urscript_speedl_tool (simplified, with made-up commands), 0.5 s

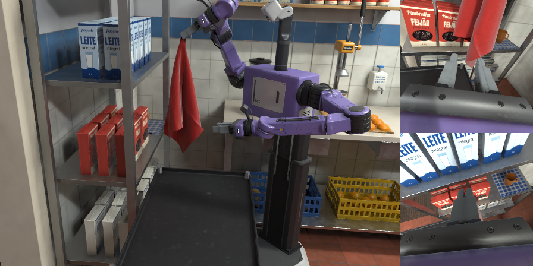R -60 153 1569, -80 58 17, 21 0 98, 2. L 89 520 1463, -90 18 40, 41 0 91, 33. Camera 1651, 1 35 94, 100 -3 0

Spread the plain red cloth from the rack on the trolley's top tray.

right: speedl(in_tool([0.000, 0.000, 0.000, 0.00, 0.00, 0.00]), a=5)
right: rq_move(243)
left: speedl(in_tool([0.000, 0.000, 0.000, 0.00, 0.00, 0.00]), a=5)
left: rq_move(165)
